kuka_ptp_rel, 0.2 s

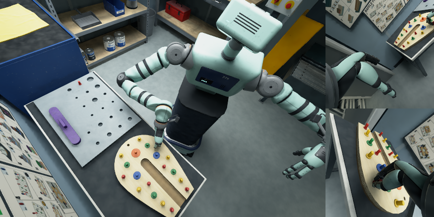R joints 46 55 -44 130 61 -100 92, 470 -156 43, 0 0 -100, 99 16 0, 3, tips 13 31 105, 18 45 105, 3 47 104. L joints 51 80 8 119 131 -118 61, 458 307 322, 0 0 -100, -91 42 0, 81, tips 13 10 103, 18 -89 104, 3 -90 105. Torso joints 154. Base. Camera 743 -134 794, -54 -8 -84, -34 93 13

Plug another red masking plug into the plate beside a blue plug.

R: PTP_REL {A1 0.24, A2 0.30, A3 0.28, A4 0.48, A5 0.74, A6 -0.52, A7 0.35}
R: GRIP(0.0)
L: PTP_REL {A1 -0.06, A2 0.05, A3 0.10, A4 0.07, A5 0.05, A6 0.01, A7 0.03}
